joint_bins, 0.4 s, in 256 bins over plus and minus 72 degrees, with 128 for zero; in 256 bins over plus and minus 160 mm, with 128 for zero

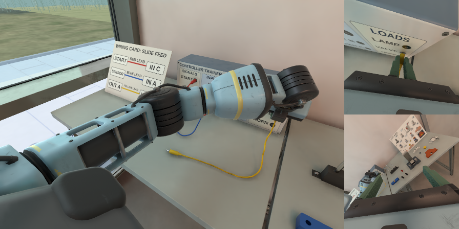R joints 131 121 -13 133 -53 90 56, 189 -402 413, 91 4 -42, -15 -89 -42, 110. L joints 112 14 -71 62 -136 79 56, 756 126 88, 60 10 -79, 17 -98 1, 11. Torso joints 358. Base. Head 45 36. Camera 191 62 424, 57 57 -59, 70 -71 0

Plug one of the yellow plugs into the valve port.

128 128 128 128 128 128 128 255 128 127 128 126 128 127 127 0 128 128 128 128 128 128
